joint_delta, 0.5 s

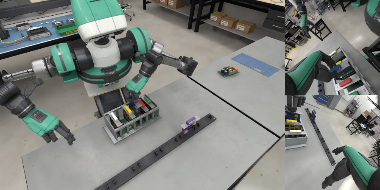R joints 72 90 -41 118 109 -72 -14, 430 -301 226, 1 0 -100, 72 70 1, 96, tips 15 -12 123, 24 105 124, 6 106 125, -9 40 66, -21 39 60. L joints 65 48 -40 136 92 -85 -2, 324 50 180, 0 -1 -100, -16 99 -1, 9, tips 15 -34 125, 24 -58 125, 7 -59 125, -10 -43 56, -22 -42 51. Torso joints 221. Camera 911 -172 773, -67 31 -68, 43 90 -2

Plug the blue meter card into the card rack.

Rt500501501i500500500m500500500r500500500l500500500 L455526510515487542478491t502488497i499507498m499506497r500500500l501500500
